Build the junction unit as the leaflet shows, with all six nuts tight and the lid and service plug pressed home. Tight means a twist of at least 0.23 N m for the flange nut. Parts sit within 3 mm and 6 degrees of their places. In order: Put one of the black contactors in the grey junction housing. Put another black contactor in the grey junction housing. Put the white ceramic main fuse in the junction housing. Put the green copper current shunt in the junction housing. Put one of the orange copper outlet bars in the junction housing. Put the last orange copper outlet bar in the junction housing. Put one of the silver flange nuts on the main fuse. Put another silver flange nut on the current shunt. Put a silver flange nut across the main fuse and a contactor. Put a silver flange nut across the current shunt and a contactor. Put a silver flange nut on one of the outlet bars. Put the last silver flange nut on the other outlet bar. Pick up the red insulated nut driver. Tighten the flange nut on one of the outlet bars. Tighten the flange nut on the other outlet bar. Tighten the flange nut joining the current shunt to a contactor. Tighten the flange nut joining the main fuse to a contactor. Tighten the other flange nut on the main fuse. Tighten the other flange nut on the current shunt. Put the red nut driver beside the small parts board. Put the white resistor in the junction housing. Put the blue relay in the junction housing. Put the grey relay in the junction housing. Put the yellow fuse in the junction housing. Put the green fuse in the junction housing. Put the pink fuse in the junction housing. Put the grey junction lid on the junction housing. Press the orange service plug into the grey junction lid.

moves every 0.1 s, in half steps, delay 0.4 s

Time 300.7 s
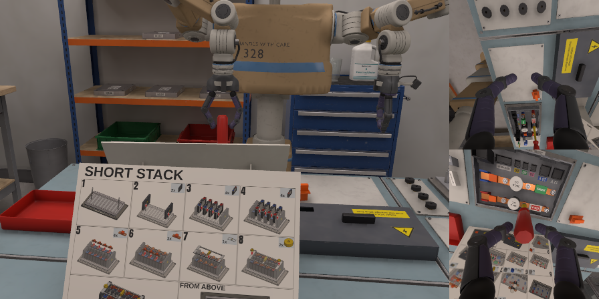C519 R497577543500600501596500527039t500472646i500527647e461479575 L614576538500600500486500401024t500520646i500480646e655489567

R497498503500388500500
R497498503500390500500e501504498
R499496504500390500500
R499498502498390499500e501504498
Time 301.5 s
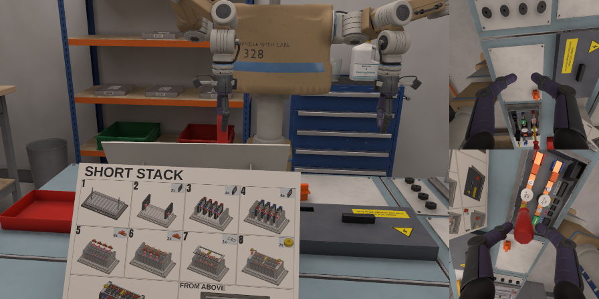C519 R497576543500600500463500593039t500472646i500527647e462477576 L614576538500600500486500401024t500520646i500480646e655489567

R499498504500390500500e498504499
R499498504500388500500
R497498503500386500500e501502498
R497496503500386500500
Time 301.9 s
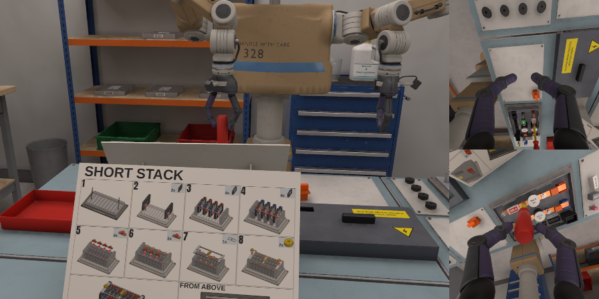C519 R497577543500600500406500535039t500472646i500527647e462477576 L614576538500600500486500401024t500520646i500480646e655489567

R497498503500388500500
R497498503500396500500
R497496503501438498500
R497496503501478498500
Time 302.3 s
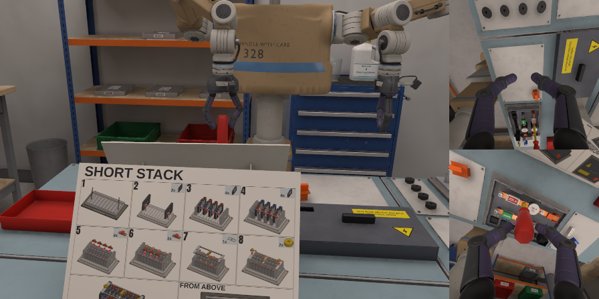C519 R497577543500600500411500454039t500472646i500527647e462476576 L614576538500600500486500401024t500520646i500480646e655489567

hold
hold
Rt500505500i500495500
R499498502497504500500
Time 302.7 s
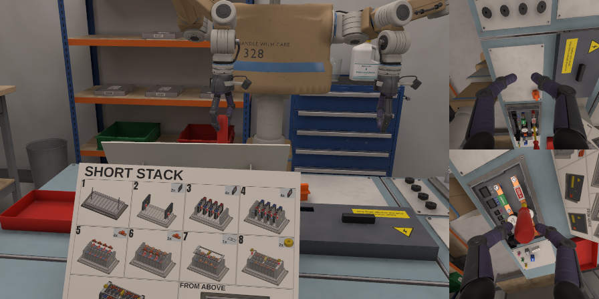C519 R497576543500600500453500412039t500472646i500527647e464474577 L614576538500600500486500401024t500520646i500480646e655489567

R499498502497512500500i500495500
R497498503500528500500t500501500i500499500
R497498503501562498500t500508497i500488496
R499498504500594500500t500503500i500498500
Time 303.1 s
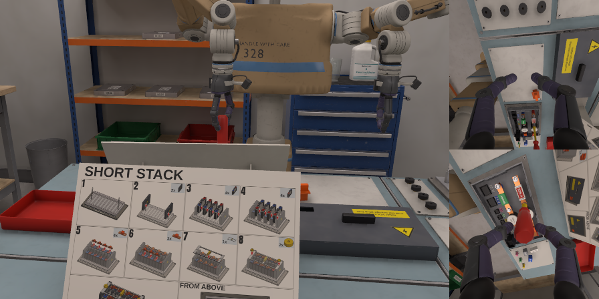C519 R497576543500600500453500412032t500475646i500524647e464474577 L614576538500600500486500401024t500520646i500480646e655489567

R499498504500608500500t500510497i500485495
R499498502500614500500t500519493i500473488
R497498503500614500500t500524489i500464481
R499498504499610502500t500521491i500468485
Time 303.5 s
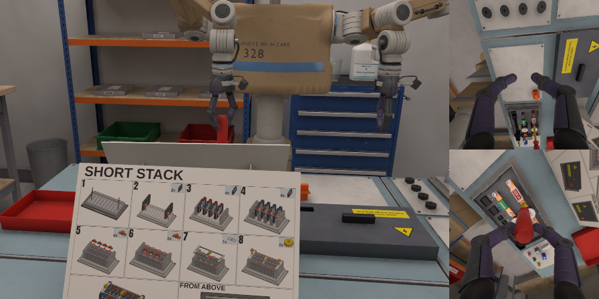C519 R497577543500600500420500440027t500478645i500521646e462477576 L614576538500600500486500401024t500520646i500480646e655489567

R499498504500612500500i500470486
R499498504500612500500t500519493i500472488
R497498503500612500500t500518493i500474489
R499498502500612500500t500517494i500475490e499516494
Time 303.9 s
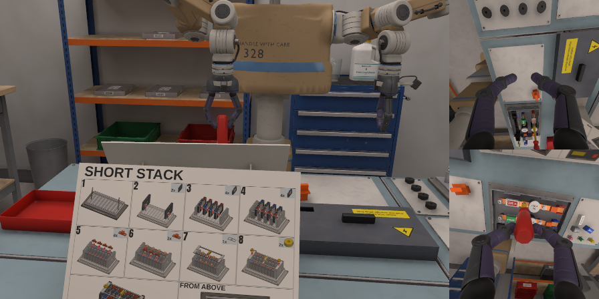C519 R497577543500600500402500520024t500480645i500520646e459481574 L614576538500600500486500401024t500520646i500480646e655489567

R499498502500610500500t500516494
R499498504500610500500i500476490
R499498504500614500500t500515494i500477491e503506497
R497498503500610500500e508496499
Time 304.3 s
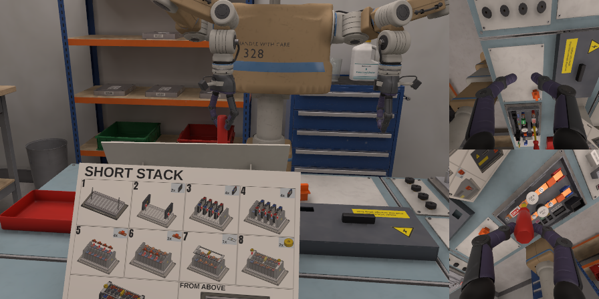C519 R497577543500600500450500587024t500479645i500520646e457486573 L614576538500600500486500401024t500520646i500480646e655489567

R497498503500614500500t500514495i500478492e508496499
R499498504500614500500
R499498504500612500500e504504498
R497498503500612500500i500479492
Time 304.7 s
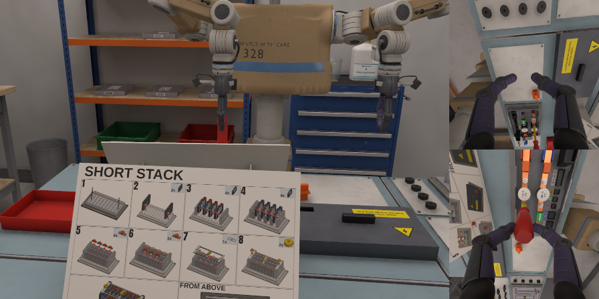C519 R497577543500600500530500595024t500479645i500520646e456487573 L614576538500600500486500401024t500520646i500480646e655489567

R497498503500612500500t500513495i500480492e506498499
R497498503500616500500
R497498503500614500500i500481493e503498500
R497498503500614500500
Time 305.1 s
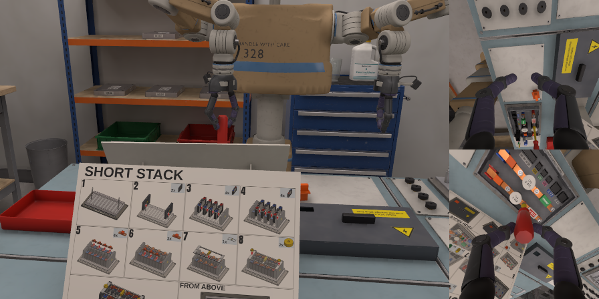C519 R498577543500600500591500542024t500479645i500520646e456488573 L614576538500600500486500401024t500520646i500480646e655489567

R497498503500612500500e503500500
R497498503500614500500e503500500
R499498504500612500500
R499498504498604499500e498510496
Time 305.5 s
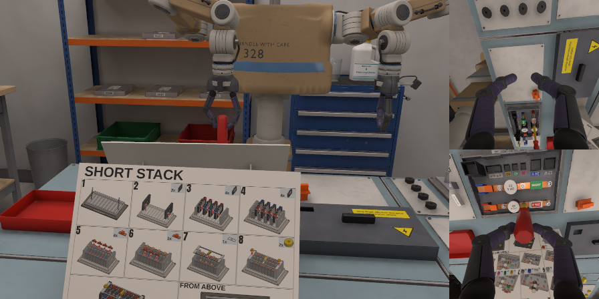C519 R497577543500600500591500459024t500479645i500520646e456487573 L614576538500600500486500401024t500520646i500480646e655489567

R497498503498566499500
R497498503500526500500
hold
hold
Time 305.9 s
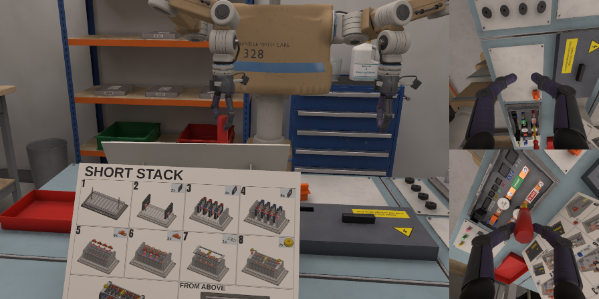C519 R498577543500600500533500406024t500479645i500520646e456488572 L614576538500600500486500401024t500520646i500480646e655489567

Rt500510497i500485495
Rt500503499i500495499
Rt500499500i500501500
Rt500497500i500503500
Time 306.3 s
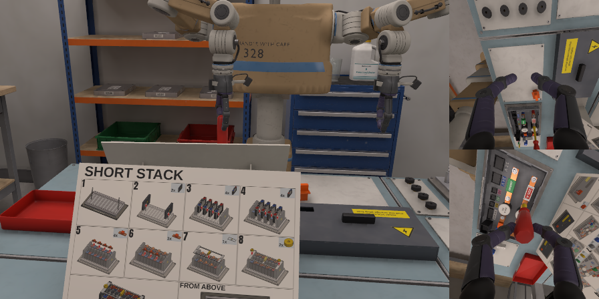C519 R497577543500600500522500402025t500479646i500520646e456488572 L614576538500600500486500401024t500520646i500480646e655489567

Rt500496500i500504500
hold
Ri500503500
Rt500499500
R497498503500498500500t500499500i500502500
R497498503500484500500t500499500
R499498502500466500500t500499500
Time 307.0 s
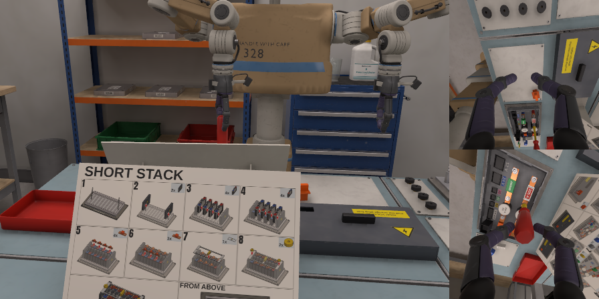C519 R497577543500600500522500402034t500474646i500525646e456488572 L614576538500600500486500401024t500520646i500480646e655489567

R500498503500432500500
R497498503498402499500e509482505
R497496503498388499500
R497496503500384500500
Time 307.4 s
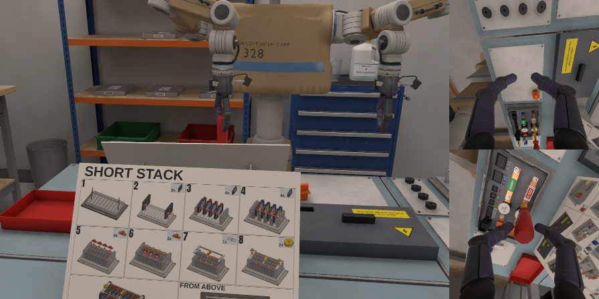C519 R497577543500600500534500406037t500473646i500526646e456488572 L614576538500600500486500401024t500520646i500480646e655488567

R497498503500384500500
R497498503500386500500e516480506
R497496503500388500500
R497496503500386500500
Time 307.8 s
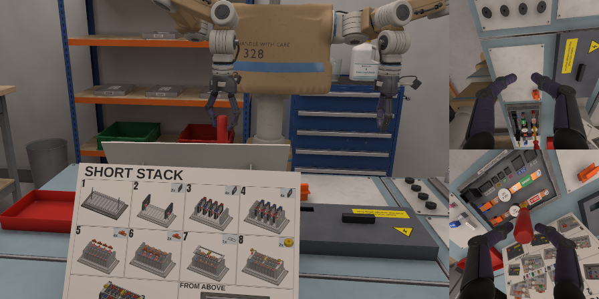C519 R497577543500600500590500457037t500473646i500527646e458484574 L614576538500600500486500401024t500520646i500480646e655489567

R497498503500386500500e516482506
R500498503500386500500
R499496504500388500500e509494502
R497498503500388500500e500504497
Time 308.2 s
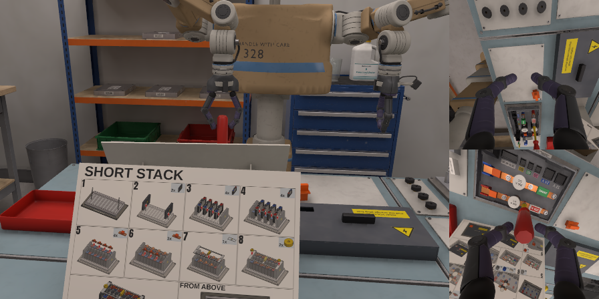C519 R497577543500600500592500540037t500473646i500527646e460480575 L614576538500600500486500401024t500520646i500480646e655489567

R497498503500386500500
R497498503500384500500e501504498
R497498503500384500500
R499498502500386500500e500506497
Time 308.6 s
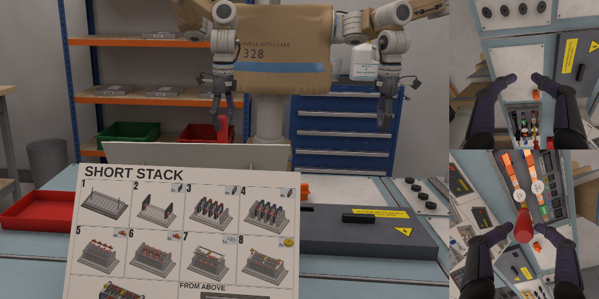C519 R498577543499600500530500595037t500473646i500527646e462477576 L614576538500600500486500401024t500520646i500480646e655489567

R499496502500388500500
R497498503500388500500e498502499
R499498504500388500500e497504497
R497498503501386498500
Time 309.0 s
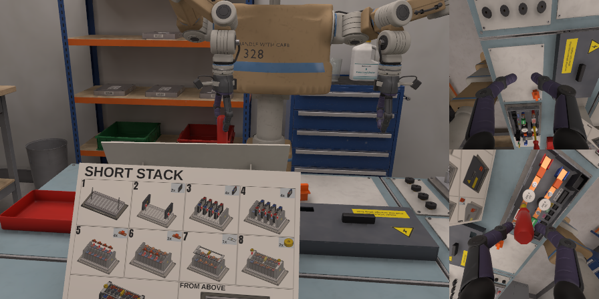C519 R497577543499600500447500585037t500473646i500527646e462477576 L614576538500600500486500401024t500520646i500480646e655489567

R497498503501386498500e498504499
R497498503498386499500
R497498503498386499500e500506497
R497496503500386500500
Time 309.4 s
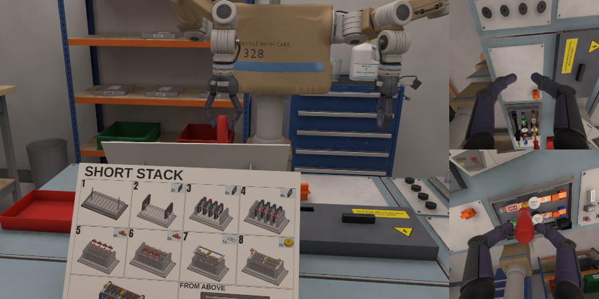C519 R497577543500600500401500517037t500473646i500527646e462477576 L614576538500600500486500401024t500520646i500480646e655488567

R497498503500388500500
R497498503500392500500
R497498503500434500500
R497496503500478500500
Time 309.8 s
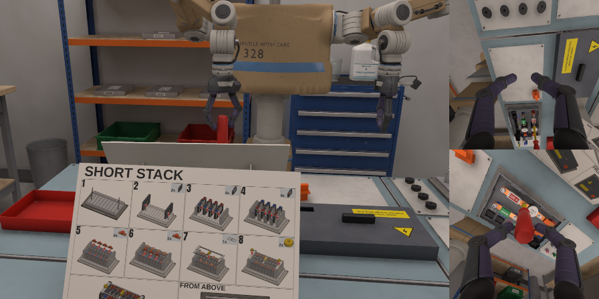C519 R497577543500600500422500437037t500473646i500527646e462477576 L614576538500600500486500401024t500520646i500480646e655489567

hold
hold
Rt500504500i500495500
hold
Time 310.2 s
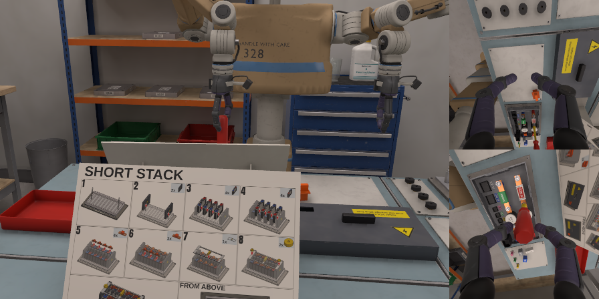C519 R497577543500600500464500407037t500473646i500527646e464474577 L614576538500600500486500401024t500520646i500480646e655489567

R499498504t500504500
Rt500500501i500499500
Rt500508498i500488496
Rt500519493i500473489
Rt500528487i500462480
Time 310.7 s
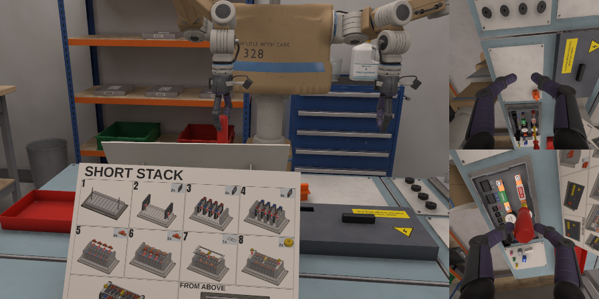C519 R497577543500600500463500407030t500476646i500523646e464474577 L614576538500600500486500401024t500520646i500480646e655489567

R499498502500510500500t500524489i500467483
R499498502500528500500t500521491i500470486
R499498504498564499500t500519493i500473488
R499498504498598499500t500517493i500474489
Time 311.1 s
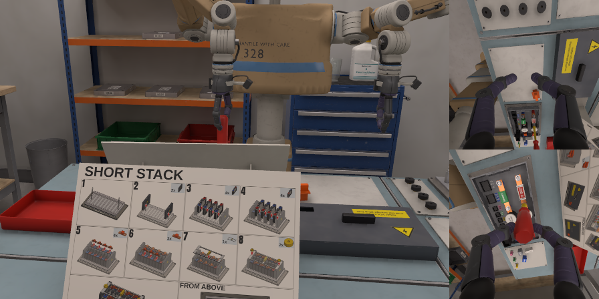C519 R497577543500600500463500407024t500479646i500519646e464474577 L614576538500600500486500401024t500520646i500480646e655489567

R497498503500610500500t500516494i500476490
R497498503500614500500i500477491
R499498504500614500500t500515494i500478491
R500498503500616500500t500515495
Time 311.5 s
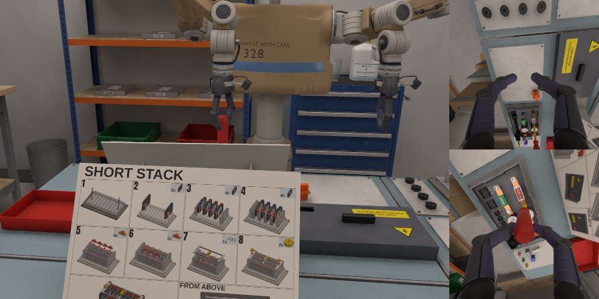C519 R498577543500600500434500425023t500479645i500519646e462477576 L614576538500600500486500401024t500520646i500480646e655489567

R500498503500616500500i500478492
R497498503500616500500
R497498503500616500500t500514495i500479492
R497498503500614500500t500513495i500481492e498518493
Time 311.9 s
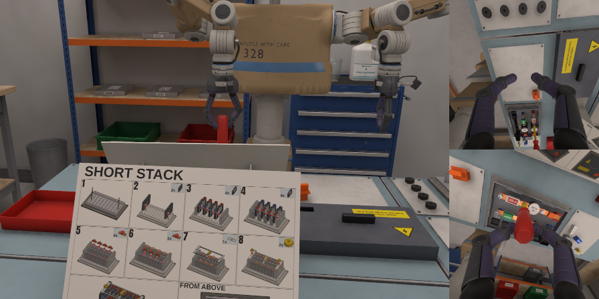C519 R498577543500600500400500500024t500479645i500519646e459481574 L614576538500600500486500401024t500520646i500480646e655489567

R499500504500612500500t500512496i500482494
R499498504500616500500t500511496i500483494e501512496
R497498503500614500500i500484494e504504498
R499500502500614500500
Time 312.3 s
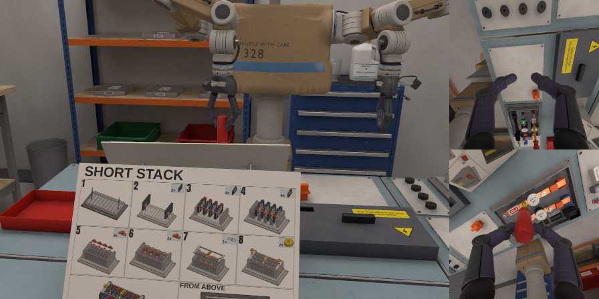C519 R497577543500600500435500576024t500479646i500520646e457486573 L614576538500600500486500401024t500520646i500480646e655489567

R499498504500614500500t500510497i500485495e507502498
R497498503500616500500e506498499
R497498503500614500500e506498499
R497500503500616500500e504502498
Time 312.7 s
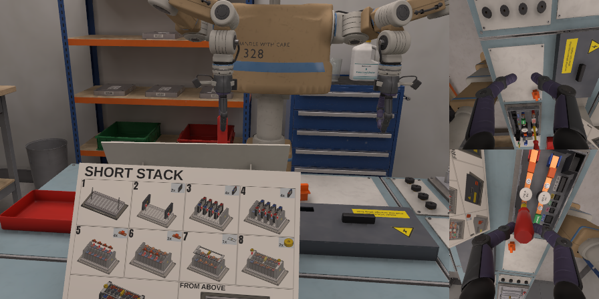C519 R497577543500600500514500599024t500479646i500520646e456488572 L614576538500600500486500401024t500520646i500480646e655489567

R499500504500614500500e504502498
R499498504500614500500i500486495
R497498503500612500500t500510497e501504498
R497500503500614500500e501502498
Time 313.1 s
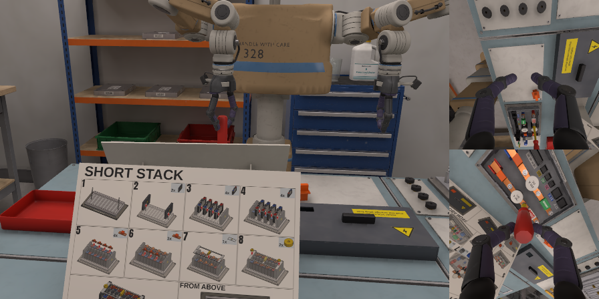C519 R498577543500600500585500553024t500479646i500520646e457487573 L614576538500600500486500401024t500520646i500480646e655489567

R497498503500616500500e503498500
R497498503500616500500
R497500503498616499500e501504498
R497500503498608499500e500500500
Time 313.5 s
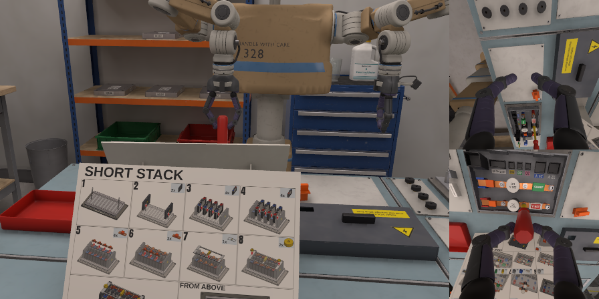C519 R498577543500600500598500482024t500479646i500520646e456488573 L614576538500600500486500401024t500520646i500480646e655489567

R497498503500570500500t500509497i500487496
hold
hold
hold
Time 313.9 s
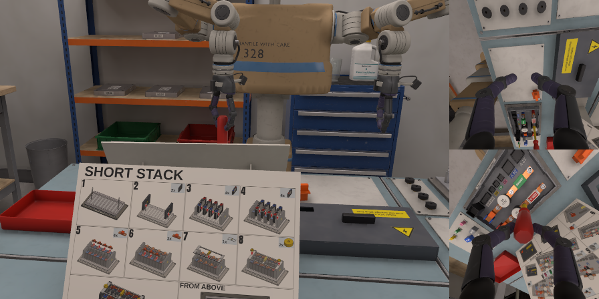C519 R497577543500600500541500409024t500479646i500520646e456488573 L614576538500600500486500401024t500520646i500480646e655489567

Rt500505499i500493498
Rt500499500i500499500
Rt500498500i500502500
Rt500496500i500504500
Rt500495500i500506500
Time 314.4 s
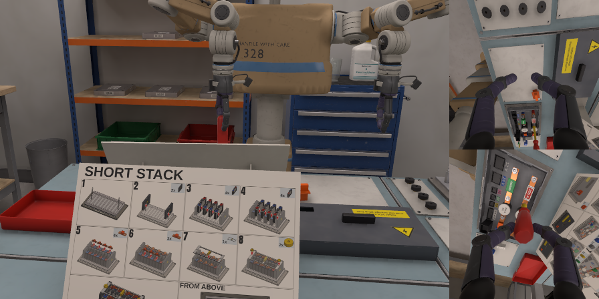C519 R497577543500600500522500403027t500477646i500520646e456488572 L614576538500600500486500401024t500520646i500480646e655489567

Ri500506500
Rt500498500i500504500
hold
R499498504500492500500
R499498504500478500500
R497498503500448500500
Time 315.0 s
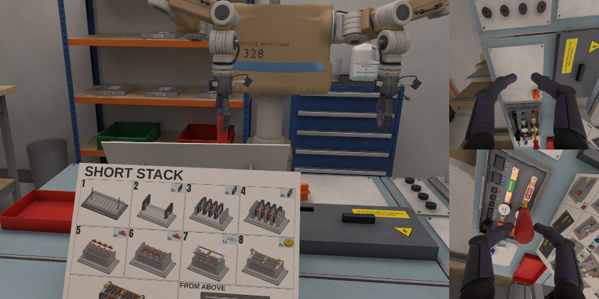C519 R497577543500600500522500403036t500473646i500525646e456488572 L614576538500600500486500401024t500520646i500480646e655489567

R497498503498412499500e507484504
R499498502498388499500
R497496503500382500500
R497496503500382500500e516480506
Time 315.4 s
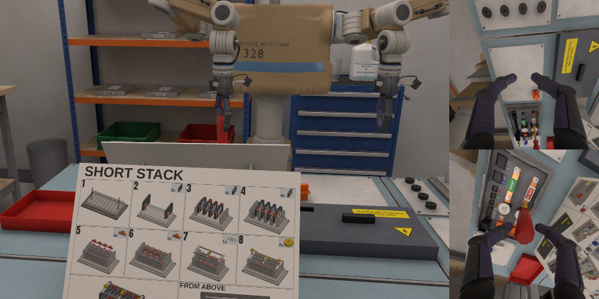C519 R498577543500600500534500406038t500472646i500527646e457487573 L614576538500600500486500401024t500520646i500480646e655489567

R497498503500380500500
R497498503500382500500
R497498503500380500500
R497498503500380500500e520480507
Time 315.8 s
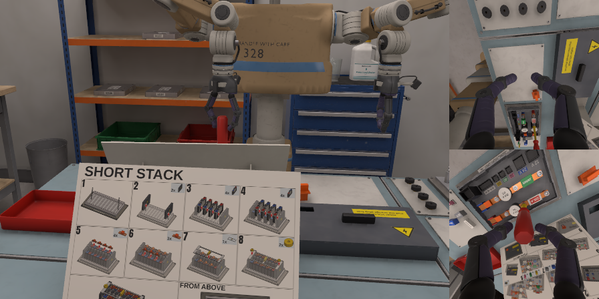C519 R498577543500600500592500462038t500472646i500527646e459482574 L614576538500600500486500401024t500520646i500480646e655489567

R497496503500380500500e515486504
R499496504500382500500
R497498503500380500500e503504497
R497498503500380500500e497510495
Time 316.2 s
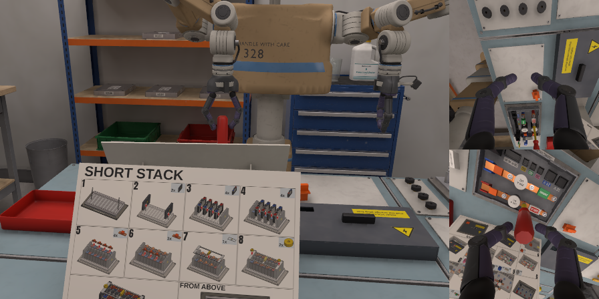C519 R497577543500600500588500548038t500472646i500527646e462478576 L614576538500600500486500401024t500520646i500480646e655489567

R497498503500382500500
R497498503500378500500e501504498
R500498503500378500500
R499498502498380499500e501504498
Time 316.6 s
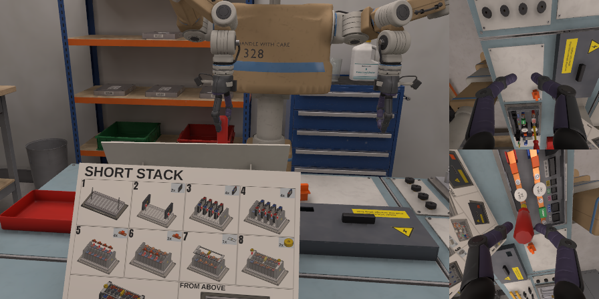C519 R498577543500600500518500598038t500472646i500527646e462478576 L614576538500600500486500401024t500520646i500480646e655489567

R497496503498380499500e497506497
R496498505500380500500
R497498503500380500500e501502498
R497498503500380500500e500506497
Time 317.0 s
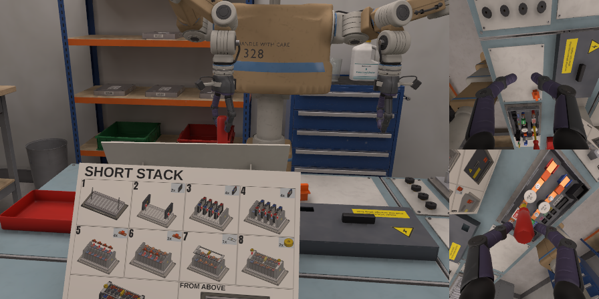C519 R498577543499600500434499575038t500472646i500527646e462477576 L614576538500600500486500401024t500520646i500480646e655489567

R497498503500380500500e500506497
R499498504500380500500
R499498504500382500500
R497496503500406500500
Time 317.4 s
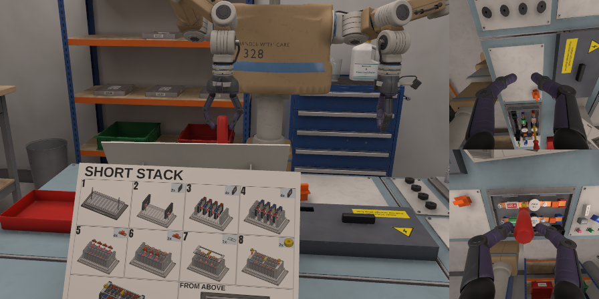C519 R498577543500600500400500495038t500472646i500527646e462477576 L614576538500600500486500401024t500520646i500480646e655489567

R497496503500456500500
hold
hold
R497498500t500505500i500496500
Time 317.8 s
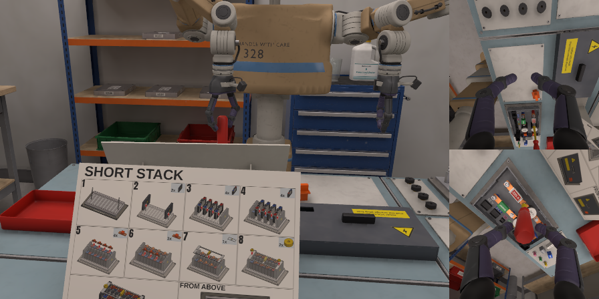C519 R498577543500600500440500420038t500472646i500527646e464475577 L614576538500600500486500401024t500520646i500480646e655489567

hold
R497498503500510500500t500505500i500496500
R499498504500528500500t500504500i500496500
R497498503500562500500t500504499i500496499
